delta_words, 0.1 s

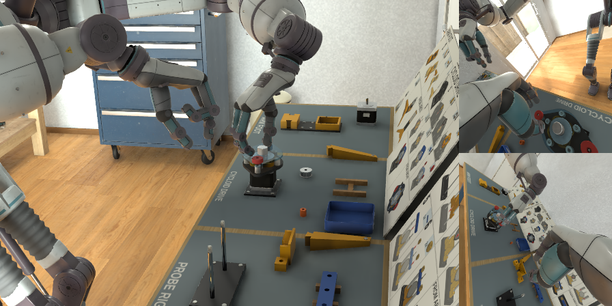R -77 436 1182, 30 95 -13, 85 -20 50, 11, tips 22 36 153, 23 81 155, 9 54 92. L 41 554 1435, 1 100 -1, 75 0 67, 44, tips 22 -26 153, 33 -90 155, 9 -90 155. Base. Camera 691, -1 37 93, 100 4 0

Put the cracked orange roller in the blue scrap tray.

R right 21 down 14 away 16 tipnear 1 ccw 4 open 1t500499500i500500500m499500500 L right 3 up 16 away 34 tipnear 1 ccw 5 tipright 1 open 6t499503500i500497500m500497500 B500500500
